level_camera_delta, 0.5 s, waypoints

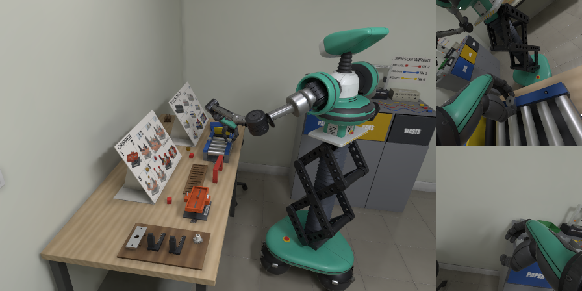R 633 639 2081, -35 79 50, 35 -39 85, 36, tips 15 21 124, 24 73 125, 6 73 125, -10 40 66, -21 39 60. L 86 765 1525, -1 100 1, -100 -1 -8, 17, tips 15 -31 124, 24 -63 125, 6 -64 125, -10 -43 56, -22 -42 51. Base. Camera 1686, 1 47 88, 100 -3 0

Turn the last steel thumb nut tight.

R501501501500500500501t500499500m500500500r500500500l500500500 L502500501500471500503t500502500i500498500m500498500r500501500l501501501 B500500500
